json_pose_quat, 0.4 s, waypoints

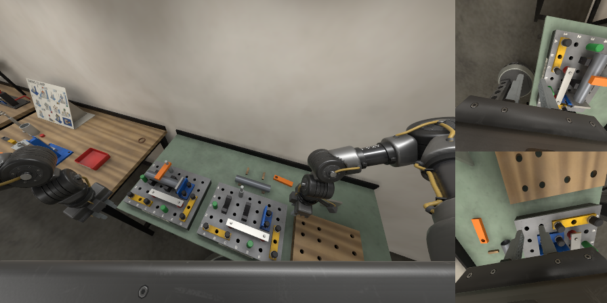R 341 -282 159, -1 0 -100, -95 31 1, 32. L 310 449 227, 0 0 -100, 91 -42 0, 32. Base. Head 0 51. Camera 126 0 811, 63 0 -78, 0 -100 0
{"right": {"position": [0.341, -0.282, 0.159], "rotation": [0.003, 0.589, -0.808, -0.001], "gripper": 0.032}, "left": {"position": [0.310, 0.449, 0.227], "rotation": [0.002, 0.842, 0.539, 0.000], "gripper": 0.032}, "base": [0.000, 0.000, 0.000], "head": [0.001, 0.892]}

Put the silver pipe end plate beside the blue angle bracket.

{"right": {"position": [0.378, -0.424, 0.159], "rotation": [0.003, 0.604, -0.797, 0.002]}}
